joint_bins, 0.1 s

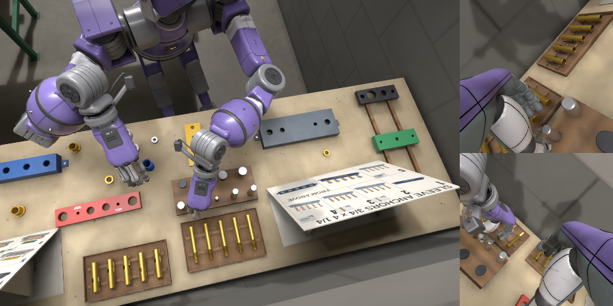R joints 118 52 -37 117 -106 115 -130, 480 -227 249, 0 0 -100, 100 0 0, 96, tips 15 -12 123, 21 106 124, 4 106 125, -13 107 122. L joints 116 4 -68 73 59 -76 29, 613 -125 95, 0 0 -100, -82 58 0, 41, tips 15 -19 124, 24 -75 125, 6 -74 125, -10 -40 66. Torso joints 328. Base. Camera 748 -120 920, -27 16 -95, 41 91 4

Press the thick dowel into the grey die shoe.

128 128 128 128 128 128 128 255 128 128 128 128 128 128 128 128 128 128 128 128 124 129 127 129 125 130 129 94 128 128 128 128 128 128 128 129 128 128 128 128 128 128 128 128
